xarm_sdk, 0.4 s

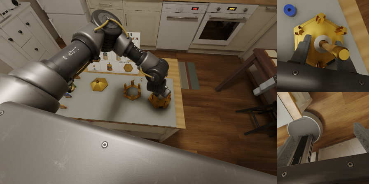R 404 -377 398, 0 0 -100, 0 -100 0, 110. L 500 -34 116, 42 -22 -88, -45 -89 0, 44. Base. Head 15 59. Camera 116 17 717, 49 13 -86, 26 -97 0
right.set_servo_cartesian([403.9, -377.5, 398.1, 180.0, 0.0, -0.1])
right.set_gripper_position(850)
left.set_servo_cartesian([500.2, -33.5, 116.1, 179.8, -28.2, -26.8])
left.set_gripper_position(339)
base.move(0.0, 0.0, 0.0)
head.move(14.9, 59.2)

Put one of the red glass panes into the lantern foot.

right.set_servo_cartesian([403.6, -377.5, 398.2, 180.0, 0.0, -0.1])
left.set_servo_cartesian([486.0, -9.4, 156.9, 180.0, -28.1, -22.9])
base.move(0.1, 0.0, 0.0)
head.move(14.8, 59.2)
